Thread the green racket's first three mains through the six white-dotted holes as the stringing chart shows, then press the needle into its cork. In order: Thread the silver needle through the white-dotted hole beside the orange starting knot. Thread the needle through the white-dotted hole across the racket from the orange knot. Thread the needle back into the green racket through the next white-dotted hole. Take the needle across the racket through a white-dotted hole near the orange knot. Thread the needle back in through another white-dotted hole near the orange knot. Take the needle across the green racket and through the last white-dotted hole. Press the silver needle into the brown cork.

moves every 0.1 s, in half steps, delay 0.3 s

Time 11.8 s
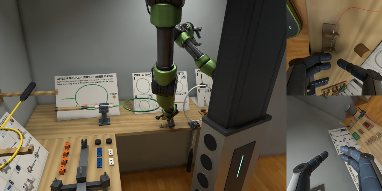C524 R586555589568554549483577439029t500476645i512522646m488522646e604583505 L550688559522588541474465590012t500515629i512486630m488486630e525581465

hold
L493498498
hold
L495500497
hold
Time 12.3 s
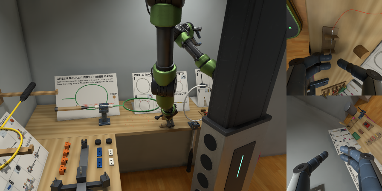C524 R586555589568554549483577439029t500476645i512522646m488522646e604583505 L548688559522588541474465590012t500515629i512486630m488486630e525581465

L501498498
L501498498
hold
hold
hold
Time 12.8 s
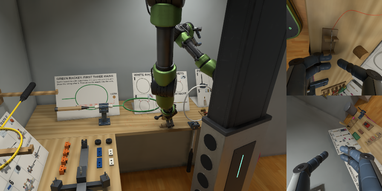C524 R587555589568554549483577439029t500476645i512522646m488522646e604583505 L548688559522588541474465590012t500515629i512486631m488486630e524581465

hold
L503496497
L507494496
L507490496500498500500
L506484492
L504478491
L500476485
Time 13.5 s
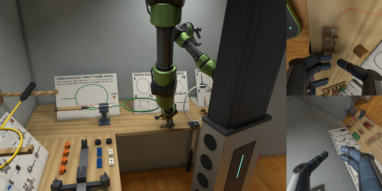C524 R586555589568554549483577439029t500476645i512522646m488522646e604583505 L548688559522588541474465590012t500515629i512486631m488486630e524581464

L496476485502500508500
L487482481504500514500
L477488483504500522500
L469496483505500526500
L466498488505498528500
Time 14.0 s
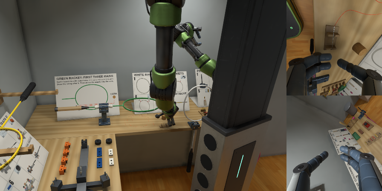C524 R586555589568554549483577439029t500476645i512522646m488522646e604583505 L549685557521588542473464589012t500515629i512486631m488486630e523583458

L464500489505498528500
L466498488505498528500
L468498488503498526500
L470500489504498522500
L475504492503498518500
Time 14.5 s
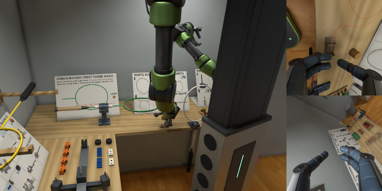C524 R586555589568554549483577439029t500476645i512522646m488522646e604583505 L542683555505589544479457588012t500515629i512486631m488486630e522583454

L480508493501500512500
L484510496
L489508497501500504500
hold
hold
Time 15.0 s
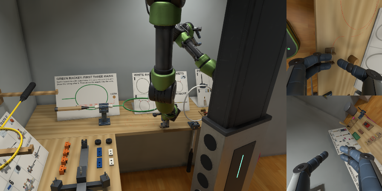C524 R586555589568554549483577439029t500476645i512522646m488522646e604583505 L537684553493589546485454587012t500515629i512486631m488486630e522583454

hold
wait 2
L500504500
L500506500
L499510498
L501510498
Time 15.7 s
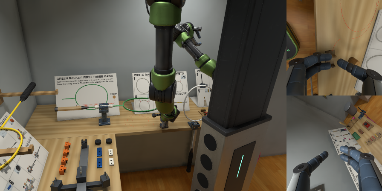C524 R586555589568554549483577439029t500476645i512522646m488522646e604583505 L535685553492588546485453587012t500515629i512486631m488486630e522583454

L501510498
L501510498
L499508498
L499508498
L498506501
